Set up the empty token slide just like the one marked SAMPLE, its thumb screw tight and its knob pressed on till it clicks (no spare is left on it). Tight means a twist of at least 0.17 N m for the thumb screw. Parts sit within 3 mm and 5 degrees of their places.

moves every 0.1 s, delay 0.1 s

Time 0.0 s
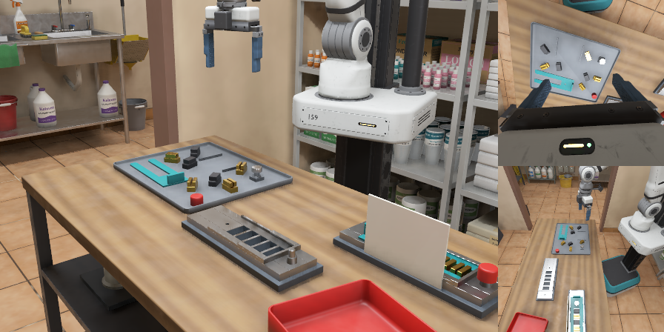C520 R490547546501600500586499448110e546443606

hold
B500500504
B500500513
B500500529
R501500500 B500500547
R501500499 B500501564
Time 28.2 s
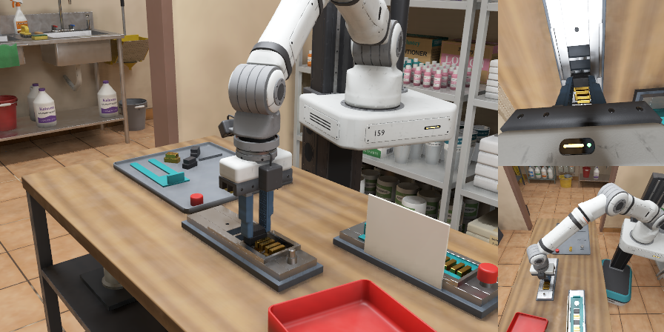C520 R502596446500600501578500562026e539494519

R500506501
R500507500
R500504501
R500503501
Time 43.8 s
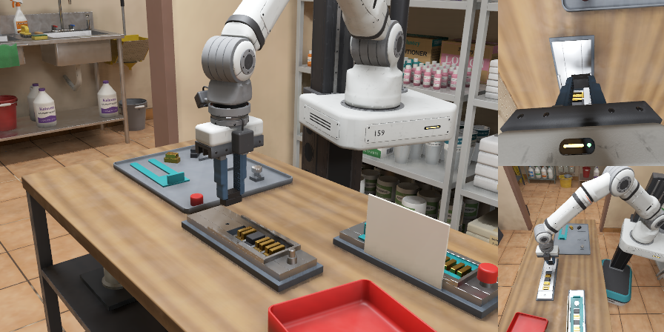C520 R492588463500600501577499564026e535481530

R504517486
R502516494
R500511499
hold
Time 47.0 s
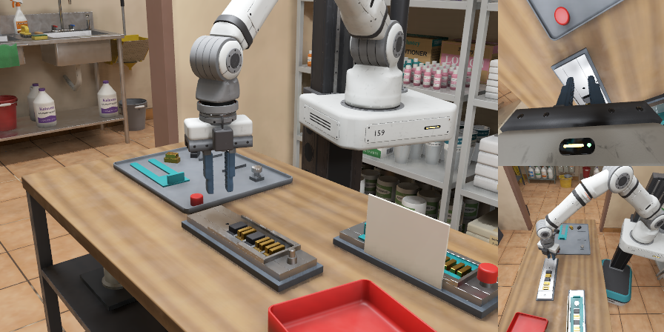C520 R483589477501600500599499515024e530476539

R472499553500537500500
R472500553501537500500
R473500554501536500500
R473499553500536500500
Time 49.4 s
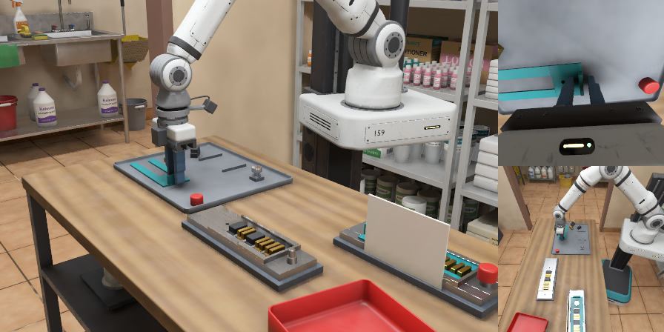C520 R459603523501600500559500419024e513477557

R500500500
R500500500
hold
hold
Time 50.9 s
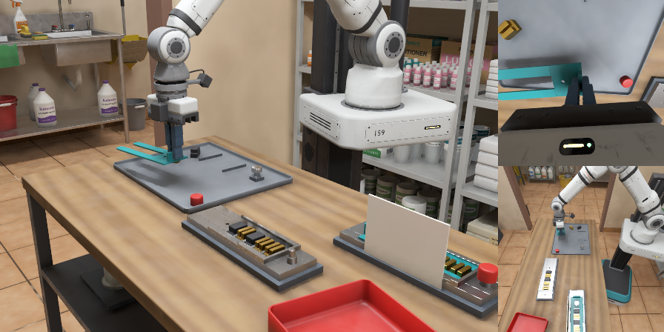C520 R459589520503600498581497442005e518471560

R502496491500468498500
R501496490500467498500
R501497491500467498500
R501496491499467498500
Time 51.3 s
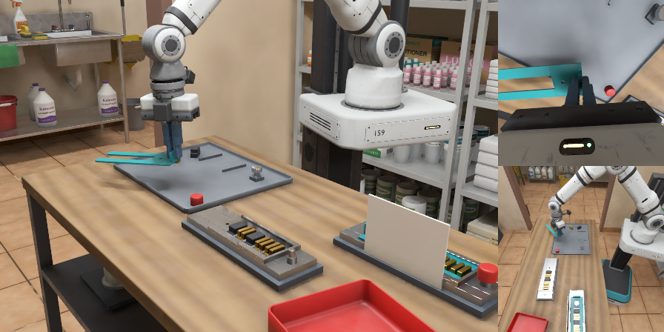C520 R460588516507600500598494484005e518472557

R502495492499468498500
R501495492500468498500
R501496492501468498500
R501496492501467499500
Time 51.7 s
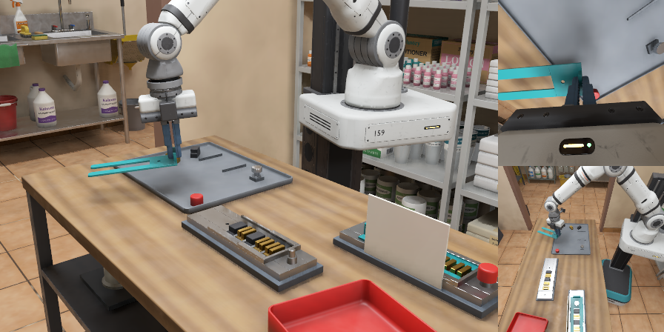C520 R461586513509600503595490528005e518474555

R501496492501467499500
R501495492501467499500
R501496492502468498500
R501496492502468498500
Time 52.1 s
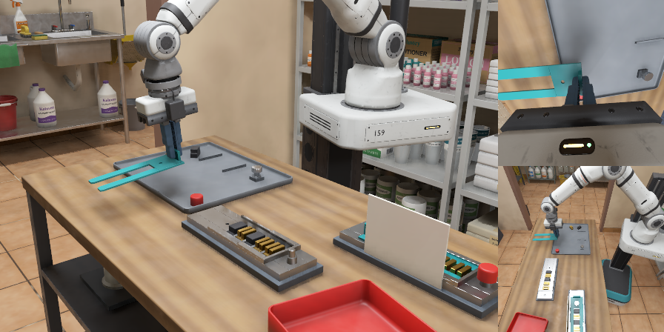C520 R462585510508599509573488567005e518476552

R500496492502468499500
R500496492501467499500
R500496492502467499500
R500496492502468500500
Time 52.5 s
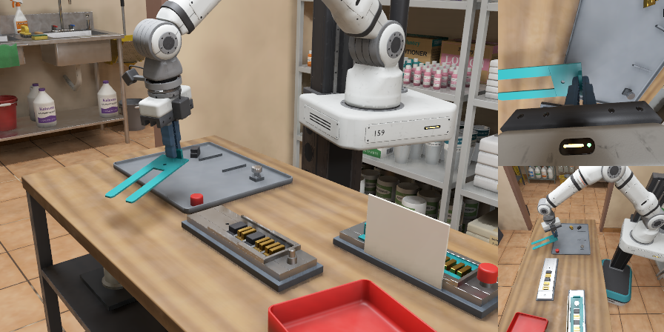C520 R462583507505599515535484592005e519477549

R499495492502468500500
R499495492502467500500
R499495492502467500500
R499496491502468501500
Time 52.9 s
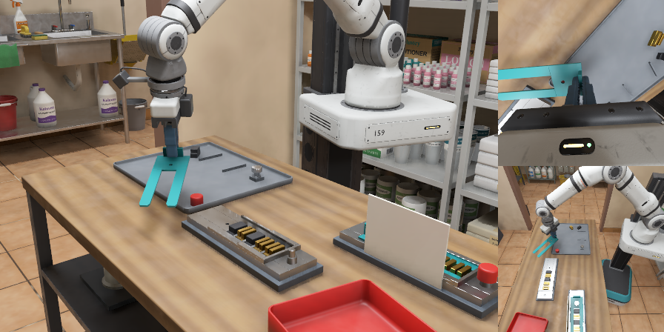C520 R462582505499598519497481598005e521477547

R499496491502468501500
R499497491502469501500
R499501493501474501500
R500506494501480501500
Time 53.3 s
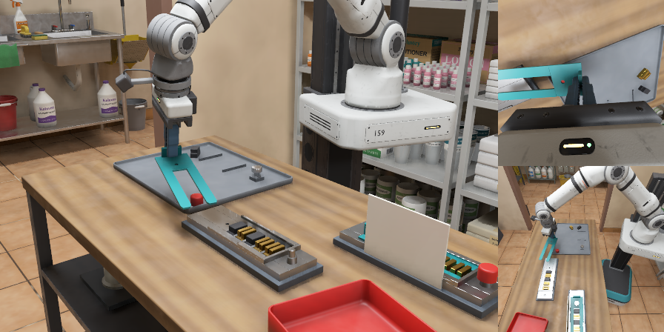C520 R461581501488597519451478584005e524475545

R500513497500489500500
R500517499500495500500
R500513500
hold
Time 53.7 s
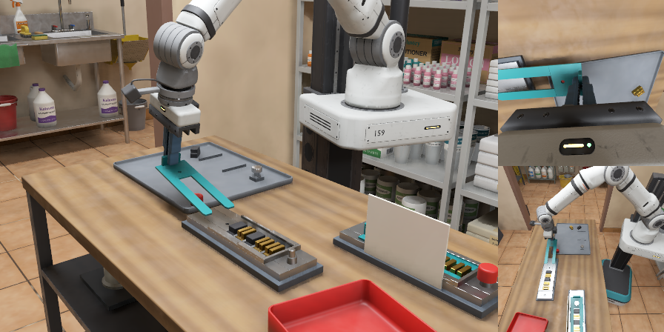C520 R461586500485597518439477576005e524477543

hold
hold
hold
R502504498
R504508495
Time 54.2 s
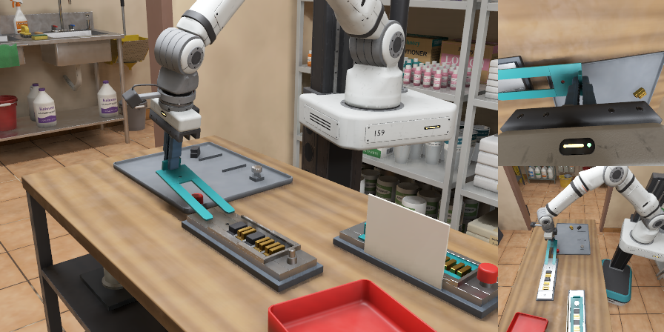C520 R461586500485597517440477576005e524478543

R506509491499500499500
R507506489498500498500
R509504489
R510503488499500499500
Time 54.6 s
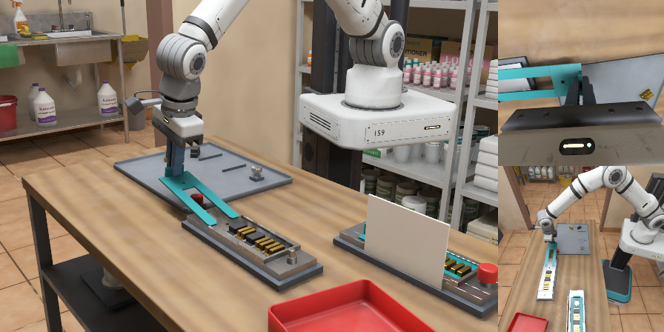C520 R463590496487598515439480577005e524479541

R512503485498500499500
R512504484498500499500
R513505483498500498500
R513505483498500498500
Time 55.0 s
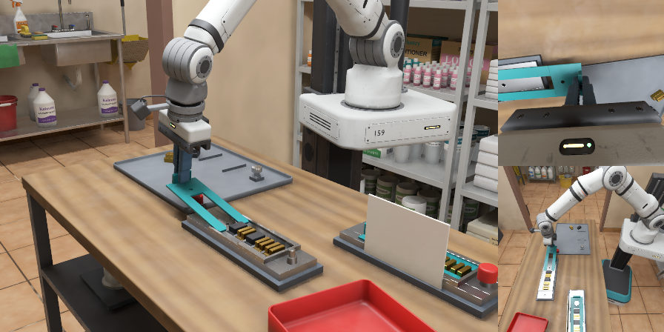C520 R468591490489599513439483577005e525481539

R513505483498500498500
R512505485498500498500
R511506486497500498500
R510506487497500498500
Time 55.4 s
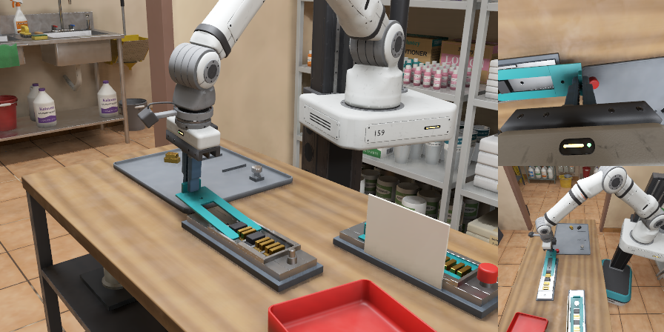C520 R472593485492599510438487578005e526482536

R509507488497500498500
R509507488496500497500
R510508488496500497500
R511507486497500498500
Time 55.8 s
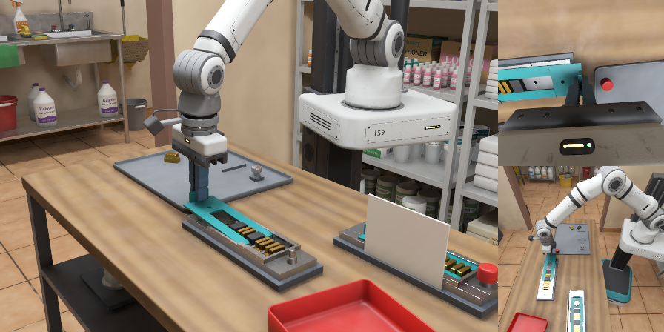C520 R477596479496600504438494578005e527484534

R512504484498500498500
R513502483499500499500
R512501485
R510500487
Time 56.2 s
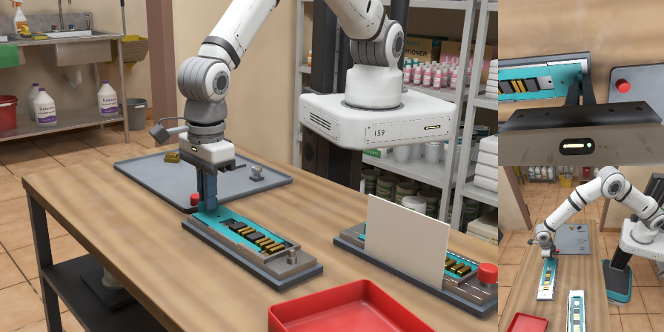C520 R482598472498600501438498578005e529486532

R507500491500500500500
R505500494
R502500497
hold
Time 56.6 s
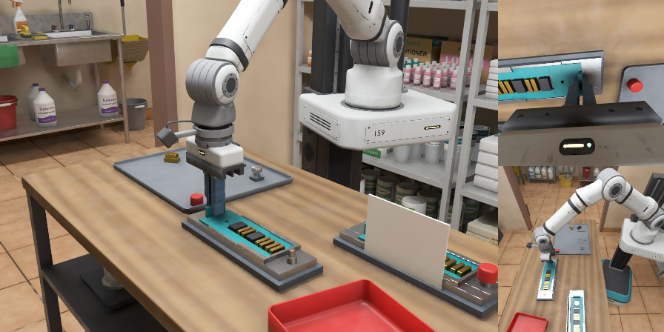C520 R484598469498600501438498578005e530486530

hold
hold
R501500499500500500514
R501500499500500500512
hold
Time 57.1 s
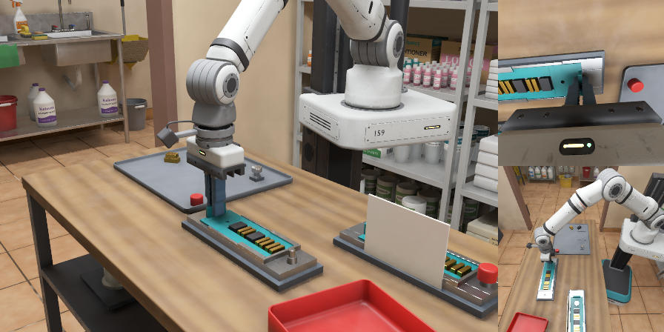C520 R485598469499600501438499578006e530486530

R500500500
hold
hold
hold
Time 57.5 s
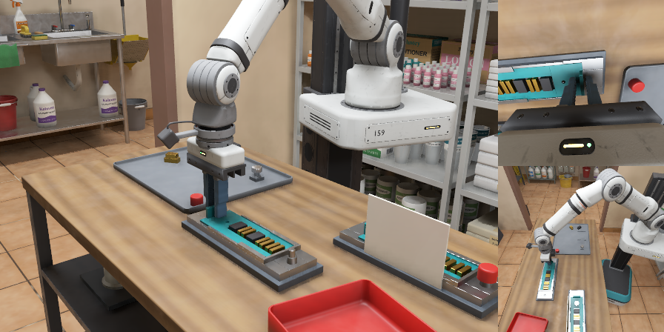C520 R485598469498600501438498578017e530486530

hold
R500490501
R501480504500501500517
R506474518500503500500
R511477535500506500500
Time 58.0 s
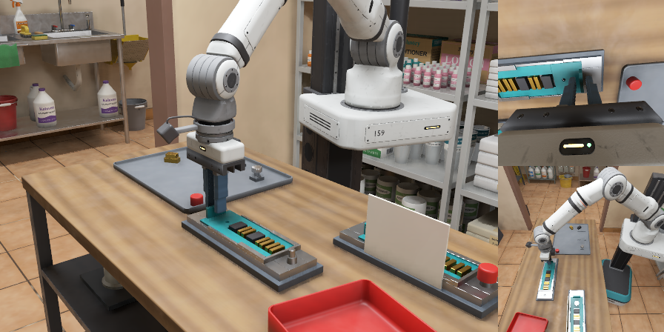C520 R485593470498600501438498579017e531481533

R516485552500508500500
R519494562500510500500
R521500566500510500500
R521501567500511499500
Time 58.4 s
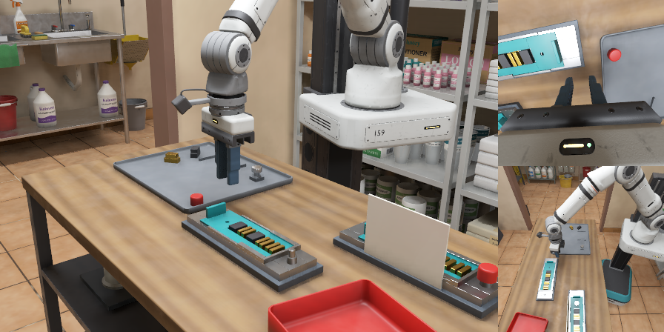C520 R491588491498600500448499586034e536466546

R521500566500511499500
R521500565500511500500
R520500561500510500500
R517502554501509500500
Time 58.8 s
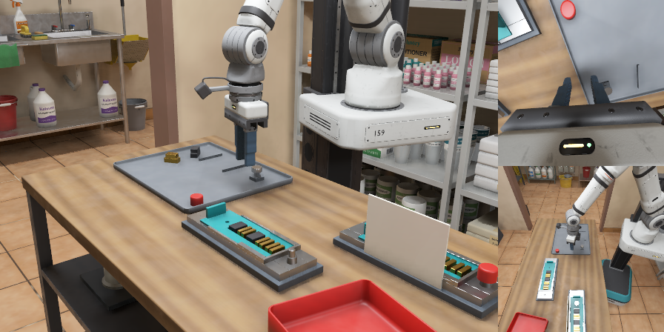C520 R500588517498600500461500592034e540455560

R511507536501506499500
R505513518
R502511505
R500505501
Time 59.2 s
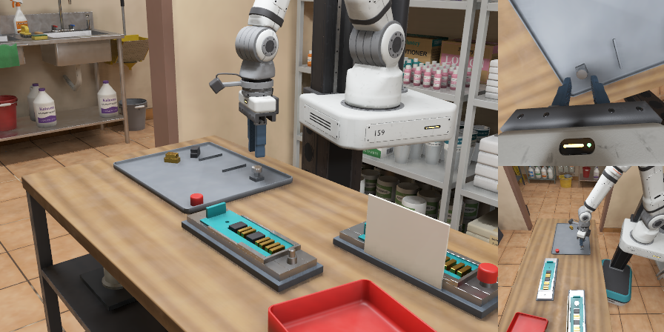C520 R504592530499600500468500595034e540454563

hold
hold
hold
R500509499
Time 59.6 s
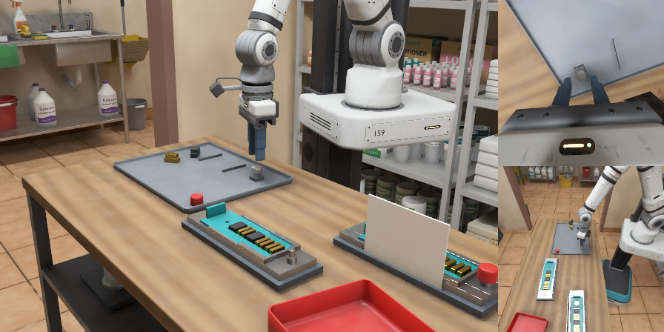C520 R504592530499600501468499595034e540454563

R500517499
R500521499
R500518499
R500510500
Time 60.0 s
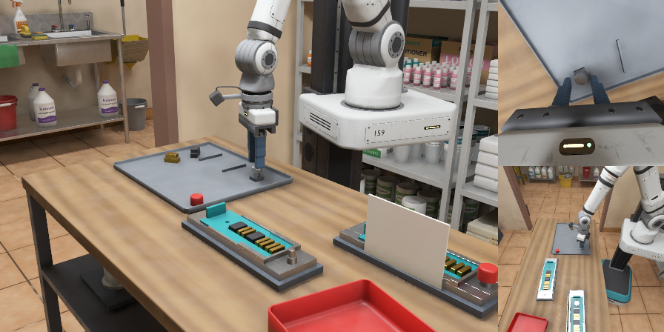C520 R504598530500600501468499595034e537457560

R500504501
hold
R500500500500500500479
hold
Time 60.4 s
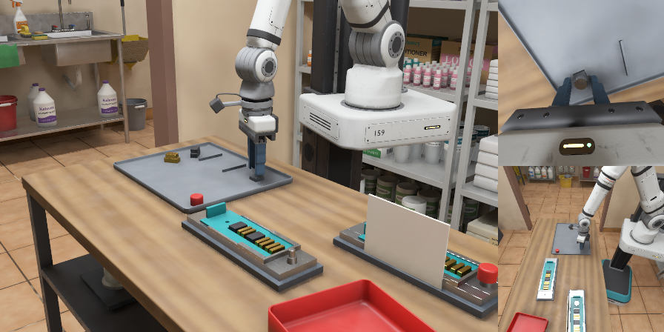C520 R504600530499600501468499595034e535459558

hold
hold
hold
hold
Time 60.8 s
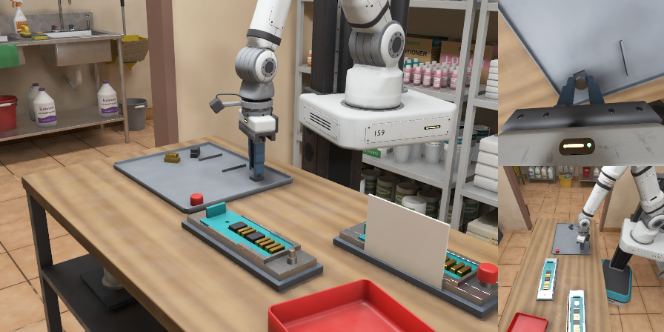C520 R504600530499600501468499595022e535459558

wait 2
R500489500
R500478499
R498467490500499501500
R494466477500497500500
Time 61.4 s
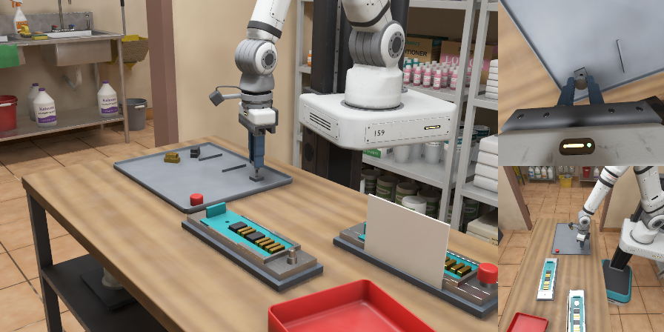C520 R503593529499600500467499595022e539455561

R489476455500493500500
R486489439500491500500
R485498430500490500500
R485500429500490500500
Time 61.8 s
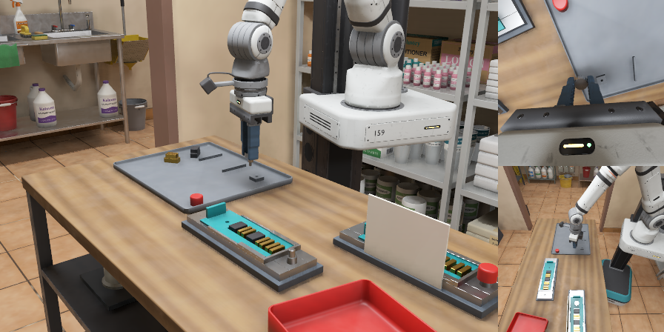C520 R498587507499600501457499590022e540459553

R485500430499489500500
R485500430499489500500
R485500432499490500500
R486501436499490500500
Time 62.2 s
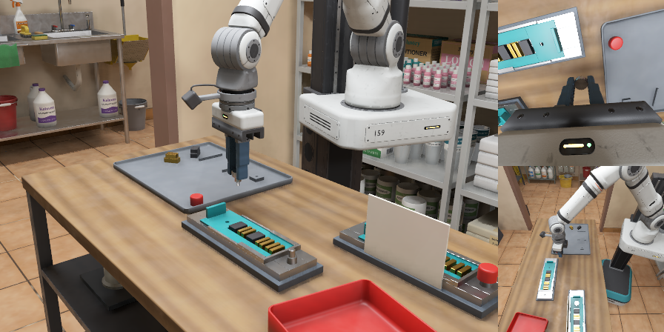C520 R493586483499600501446499584022e537468542

R489505449499492500500
R492509463499494500500
R496514480
R498515491
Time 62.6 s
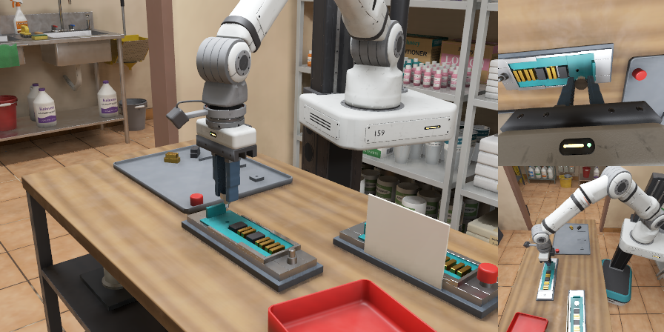C520 R489589464499600500438499578022e534482531

R500512498
hold
hold
hold
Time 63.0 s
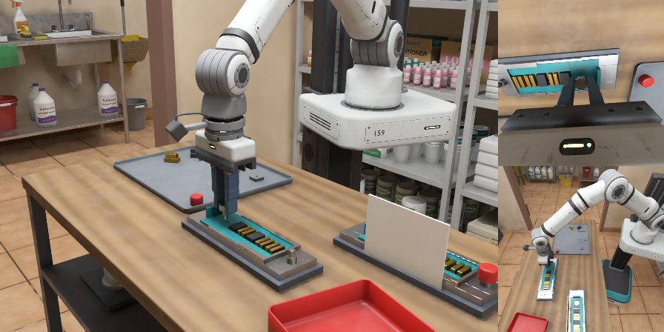C520 R489593462499600500438500578022e533486528

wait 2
R501501500
R501503500
R501504500
R500505500
R500504500
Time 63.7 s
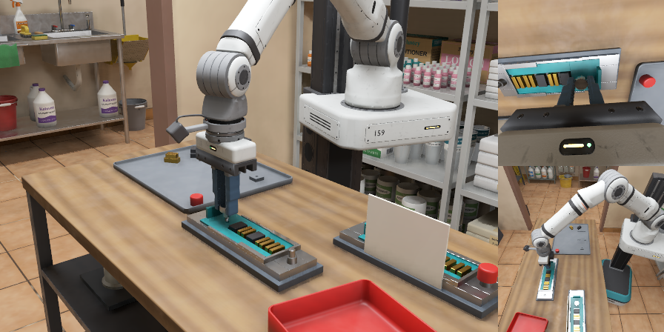C520 R490594462499600500438500578022e533486528

R500504500
R500503500
R500503500
R500500500
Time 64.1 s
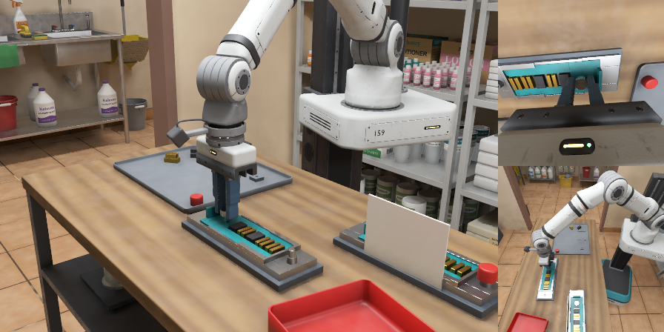C520 R490595462499600500438500578022e533487528

hold
hold
hold
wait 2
R499499500500516500500
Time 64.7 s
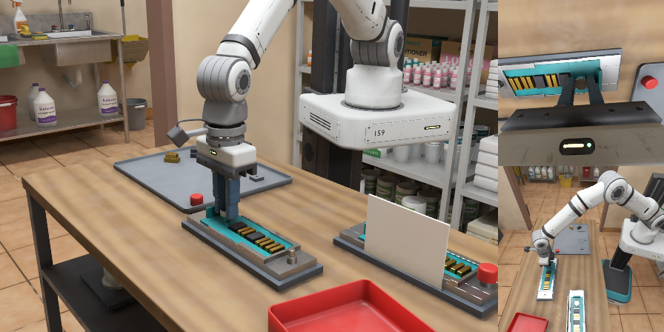C520 R490595462499600500438499578022e533487528

R499499500500534500500
R499499501500550500500
R499499501500557500500
R499499501500561500500
